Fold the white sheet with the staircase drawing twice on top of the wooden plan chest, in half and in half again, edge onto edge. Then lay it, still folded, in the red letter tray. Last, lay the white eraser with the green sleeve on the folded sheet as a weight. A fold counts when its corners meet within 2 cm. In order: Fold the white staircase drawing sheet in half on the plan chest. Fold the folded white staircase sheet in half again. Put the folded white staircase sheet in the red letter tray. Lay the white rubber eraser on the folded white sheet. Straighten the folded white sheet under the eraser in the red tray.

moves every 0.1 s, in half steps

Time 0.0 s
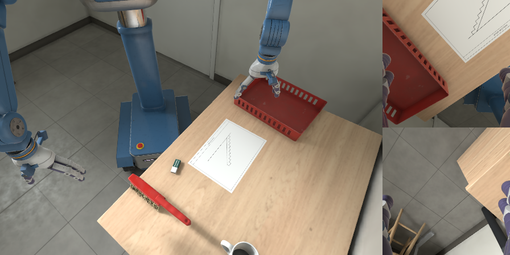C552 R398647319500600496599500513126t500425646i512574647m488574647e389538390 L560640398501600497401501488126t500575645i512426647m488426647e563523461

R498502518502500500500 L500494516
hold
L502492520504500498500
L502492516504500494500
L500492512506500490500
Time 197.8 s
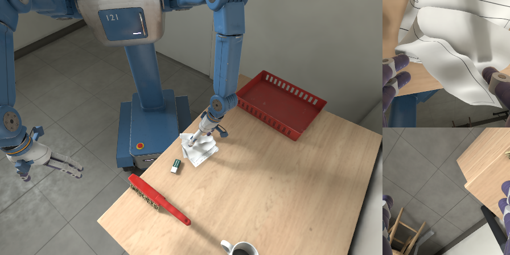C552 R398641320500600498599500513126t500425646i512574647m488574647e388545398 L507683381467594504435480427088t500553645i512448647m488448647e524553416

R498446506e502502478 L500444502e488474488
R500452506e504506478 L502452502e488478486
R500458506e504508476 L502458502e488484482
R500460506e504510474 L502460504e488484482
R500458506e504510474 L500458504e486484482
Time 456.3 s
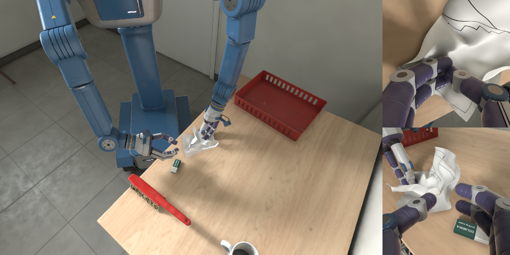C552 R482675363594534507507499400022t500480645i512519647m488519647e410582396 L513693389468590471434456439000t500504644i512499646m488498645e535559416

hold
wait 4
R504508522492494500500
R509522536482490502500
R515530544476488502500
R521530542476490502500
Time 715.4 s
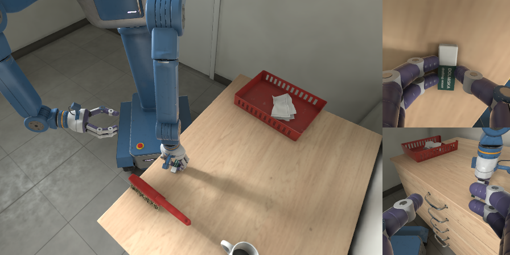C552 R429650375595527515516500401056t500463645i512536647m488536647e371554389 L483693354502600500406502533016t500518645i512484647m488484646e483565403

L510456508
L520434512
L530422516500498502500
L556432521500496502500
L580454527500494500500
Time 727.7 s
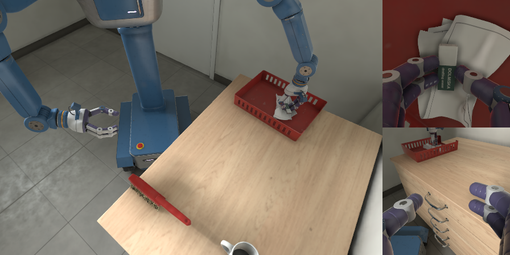C552 R429650375595527515516500401056t500463645i512536647m488536647e371554389 L613689427501600500400501491016t500518645i512484647m488484646e565568454

hold
hold
hold
hold
hold
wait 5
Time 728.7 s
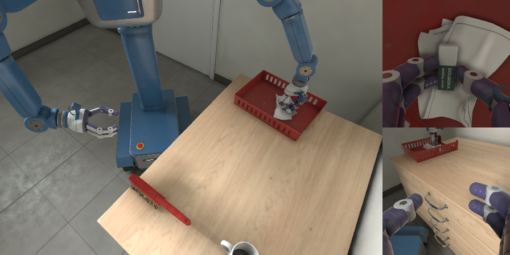C552 R429650375595527515516500401056t500463645i512536647m488536647e371554389 L613689427501600500400501491016t500518645i512484647m488484646e565568454

hold
hold
hold
hold
hold
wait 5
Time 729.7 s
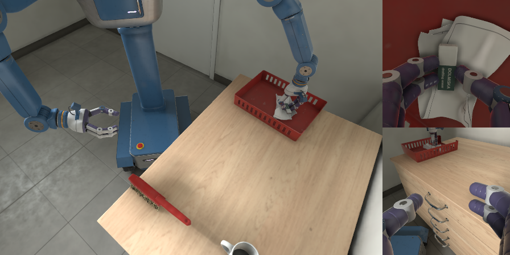C552 R429650375595527515516500401056t500463645i512536647m488536647e371554389 L613689427501600500400501491016t500518645i512484647m488484646e565568454

hold
hold
hold
hold
hold
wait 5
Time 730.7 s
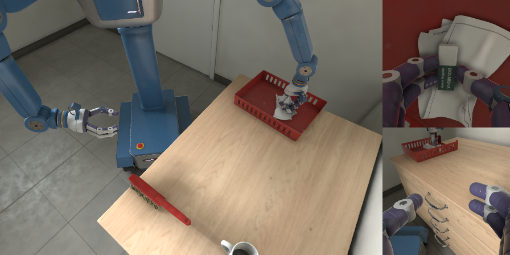C552 R429650375595527515516500401056t500463645i512536647m488536647e371554389 L613689427501600500400501491016t500518645i512484647m488484646e565568454

hold
hold
hold
hold
hold
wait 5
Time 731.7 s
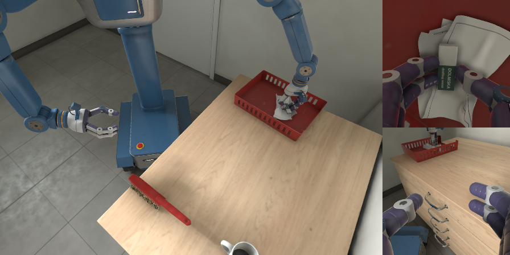C552 R429650375595527515516500401056t500463645i512536647m488536647e371554389 L613689427501600500400501491016t500518645i512484647m488484646e565568454

hold
hold
hold
hold
hold
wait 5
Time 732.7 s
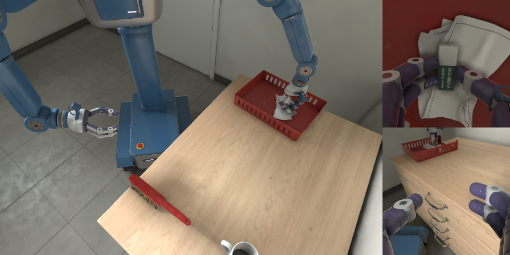C552 R429650375595527515516500401056t500463645i512536647m488536647e371554389 L613689427501600500400501491016t500518645i512484647m488484646e565568454

hold
hold
hold
hold
hold
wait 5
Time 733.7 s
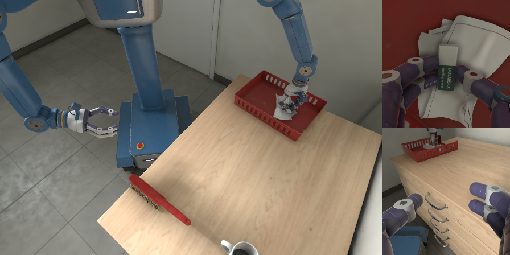C552 R429650375595527515516500401056t500463645i512536647m488536647e371554389 L613689427501600500400501491016t500518645i512484647m488484646e565568454

hold
hold
hold
hold
hold
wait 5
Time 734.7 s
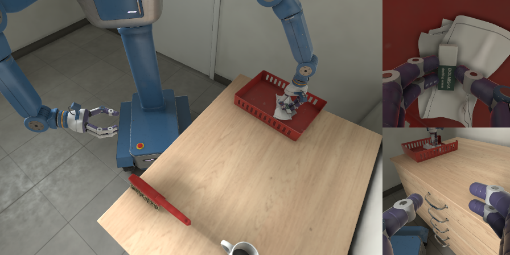C552 R429650375595527515516500401056t500463645i512536647m488536647e371554389 L613689427501600500400501491016t500518645i512484647m488484646e565568454

hold
hold
hold
hold
hold
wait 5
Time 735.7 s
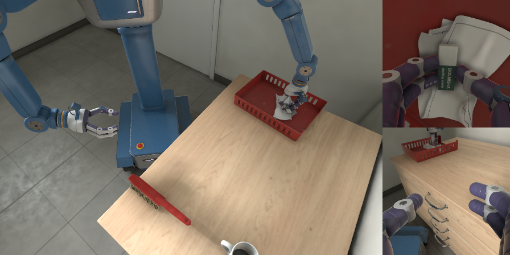C552 R429650375595527515516500401056t500463645i512536647m488536647e371554389 L613689427501600500400501491016t500518645i512484647m488484646e565568454

hold
hold
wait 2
L496484506502498498500
L494476506506498500500
L492468506510500500500
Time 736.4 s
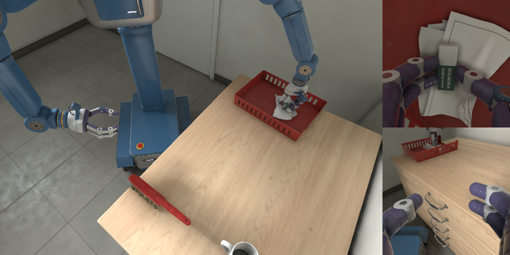C552 R429650375595527515516500401056t500463645i512536647m488536647e371554389 L613688427502600501400502490016t500518645i512484647m488484646e566567455

L492464506512500500500
L490458504514498502500
L490456504514498502500
L492454500514500500500
L494454496512500500500
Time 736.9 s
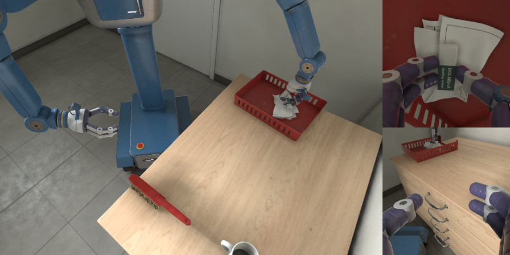C552 R429650375595527515516500401056t500463645i512536647m488536647e371554389 L611680427500599512400501490016t500518645i512484647m488484646e566561456

L496462472
L499472452500500500500
L497482464498500500500
L496488488
hold
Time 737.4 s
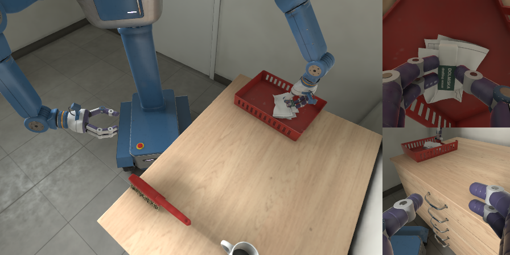C552 R429650375595527515516500401056t500463645i512536647m488536647e371554389 L611674417500599515400501491016t500518645i512484647m488484646e563561449

hold
hold
L496498510502502498500
L496502510504504498500
L496504510504504500500
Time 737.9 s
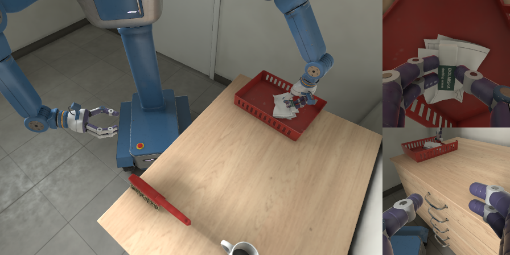C552 R429650375595527515516500401056t500463645i512536647m488536647e371554389 L611675417501599516400502492016t500518645i512484647m488484646e563562448

L496504510504504500500
L496504510506504500500
L494504510506504500500
L496504510504504498500
L496504510504504498500
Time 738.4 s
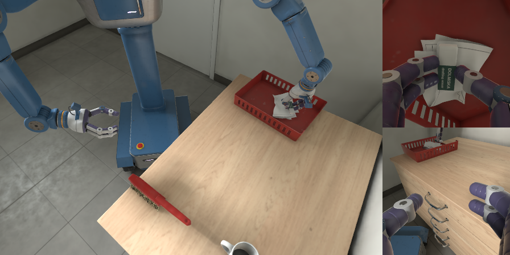C552 R429650375595527515516500401056t500463645i512536647m488536647e371554389 L611678418501598520400501496016t500518645i512484647m488484646e561565444

L496502510
L496502508504502500500
L496504510504502500500
L496504510504502498500
L496504510504504498500
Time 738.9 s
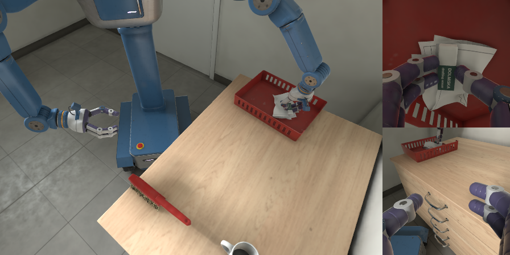C552 R429650375595527515516500401056t500463645i512536647m488536647e371554389 L611681418502597523400502499016t500518645i512484647m488484646e559569442

L494504508
L494504508
L496504508
L496504510
L496504510
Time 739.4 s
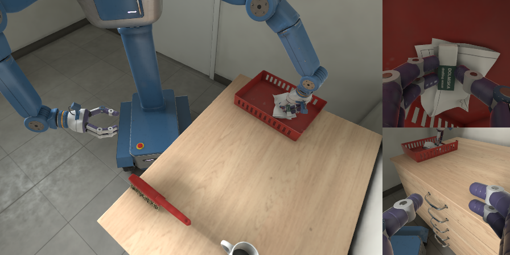C552 R429650375595527515516500401056t500463645i512536647m488536647e371554389 L610685419502597525400502501016t500518645i512484647m488484646e558573440

L496502508
L496504508
L496502508
L496502510
L494502508
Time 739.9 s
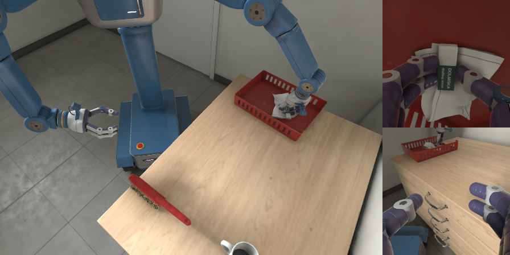C552 R429650375595527515516500401056t500463645i512536647m488536647e371554389 L610687419502597524400502501016t500518645i512484647m488484646e557576440

L494504508
hold
hold
L496492510
hold
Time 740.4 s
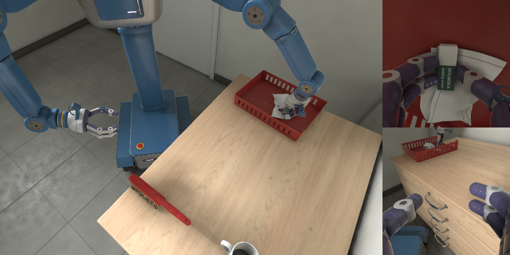C552 R429650375595527515516500401056t500463645i512536647m488536647e371554389 L610689419502597524400502501016t500518645i512484647m488484646e556578439

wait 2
Lt500490496i500508497m500507497
Lt500497498i500502498m500501499
Lt500505500i500494500m500494500
Lt500509500i500490500m500490500
Lt500509501i500490501m500490501
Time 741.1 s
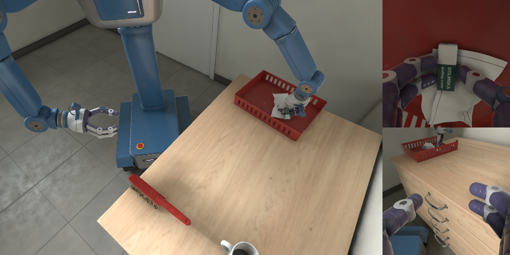C552 R429650375595527515516500401056t500463645i512536647m488536647e371554389 L610689419502597524400502501025t500522645i512479646m488479646e556578439

Li500494500m500494500
Lt500502500i500498500m500498500
hold
hold
hold
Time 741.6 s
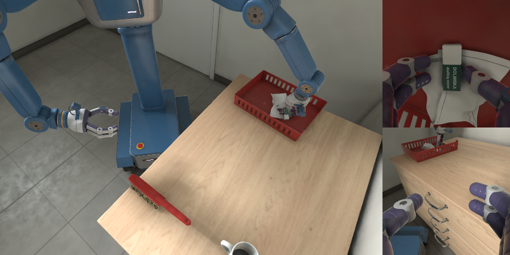C552 R429650375595527515516500401056t500463645i512536647m488536647e371554389 L610689419502597524400502501036t500527645i512474647m488474646e556578439

L494488508
L496474508
L496458508500498500500
L498448506498496500500
L498448508494492498500
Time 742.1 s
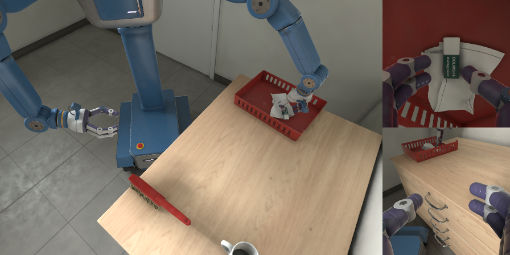C552 R429650375595527515516500401056t500463645i512536647m488536647e371554389 L610682418501597523400502499036t500527645i512474647m488474646e558571441

L498450508490490498500
L498458508492490500500
L498472510496494500500
hold
L496492508
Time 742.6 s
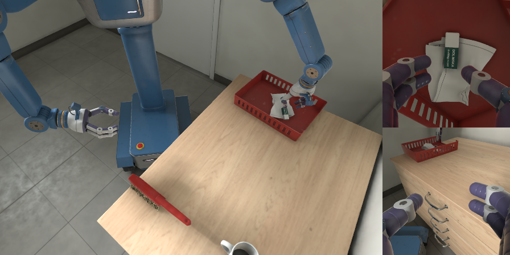C552 R429650375595527515516500401056t500463645i512536647m488536647e371554389 L610676418501598518400502494036t500527645i512474647m488474646e562562447

hold
L494494508t500510500i500490500m500490500
L492498510498498500500t500522500i500478500m500478500
L490502512496498500500t500532500i500468500m500468500
L490502514494498498500t500537500i500463500m500463500
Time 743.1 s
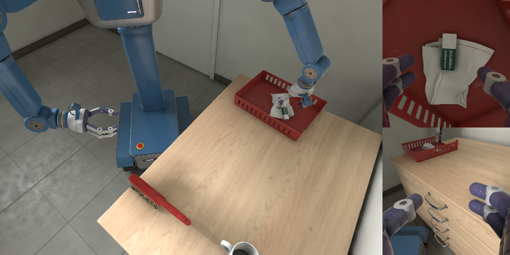C552 R429650375595527515516500401056t500463645i512536647m488536647e371554389 L609678418500599516400501493087t500553646i512448648m488448647e562562448

L492502514494498498500t500526500i500476500m500476500
L492502514494498498500i500485499m500485499
L490502512t500505499
L490502514496498500500
L490502514494498500500
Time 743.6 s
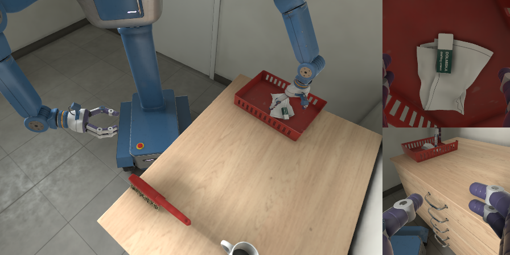C552 R429650375595527515516500401056t500463645i512536647m488536647e371554389 L608680420501599511400501492126t500574645i512427647m488427647e564561451

L490502514494498498500
L490502514494498498500
L490500512
L490500512494498500500
L488502512
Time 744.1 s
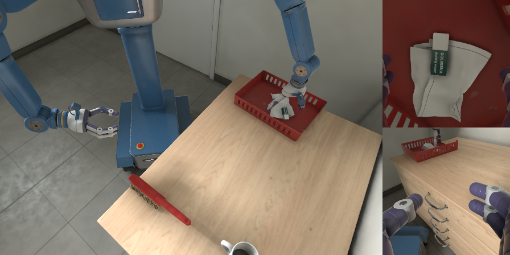C552 R429650375595527515516500401056t500463645i512536647m488536647e371554389 L606683421501600505400501491126t500574645i512427647m488427647e565561454

L490504512494500500500
L494508512494500498500
L496512512
L496516510496500500500
L498516508496500500500
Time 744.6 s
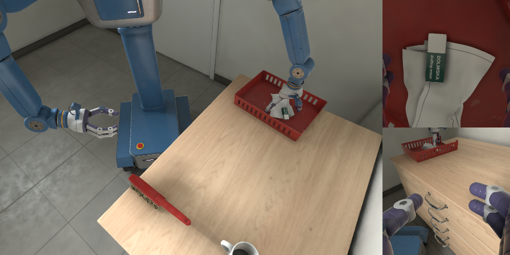C552 R429650375595527515516500401056t500463645i512536647m488536647e371554389 L605688422501600501400501491126t500574645i512427647m488427647e565563454

L498514506
L496510506
L496506506
L498500506500500498500
L498496508
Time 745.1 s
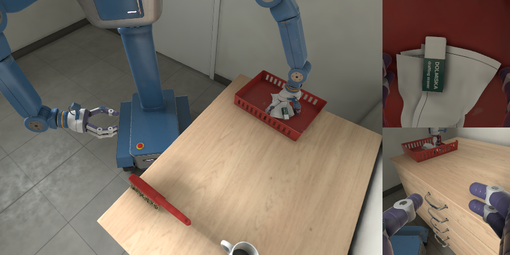C552 R429650375595527515516500401056t500463645i512536647m488536647e371554389 L605692421502600501400502491126t500574645i512427647m488427647e564567450

L498494508
hold
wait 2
L498492504t500496501i500503500m500503500
Lt500486501i500511500m500512500
Lt500487500i500511500
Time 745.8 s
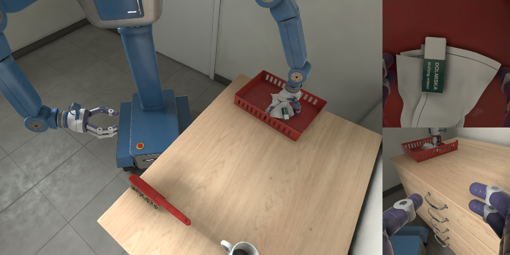C552 R429650375595527515516500401056t500463645i512536647m488536647e371554389 L605692421502600501400502491126t500572646i512429647m488429647e564567450

Lt500490499i500510499m500511499
L500494506t500494499i500509499m500504499
Lt500495500i500503500m500504500
Lt500499500m500501500
Lt500501501i500504500m500506500
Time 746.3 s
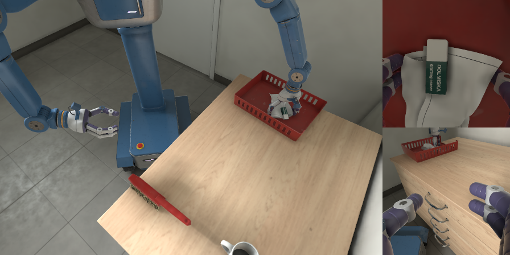C552 R429650375595527515516500401056t500463645i512536647m488536647e371554389 L605692421502600501400502491098t500558646i512442647m488442646e563567450

Lt500496502i500509501m500510501
Lt500490501i500512500m500512500
Lt500489500i500511500m500511500
L498494506
Li500504500m500505500
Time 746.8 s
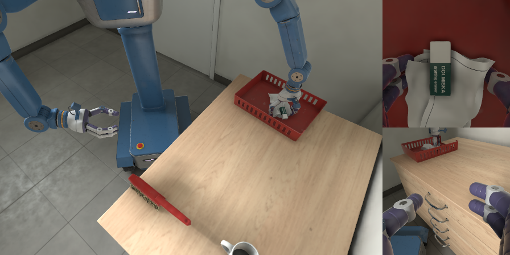C552 R429650375595527515516500401056t500463645i512536647m488536647e371554389 L605692421501600501400501491078t500550646i512455647m488456647e564567450

Li500503500
Lm500503500
Li500503500m500503500
Lm500503500
L500494506
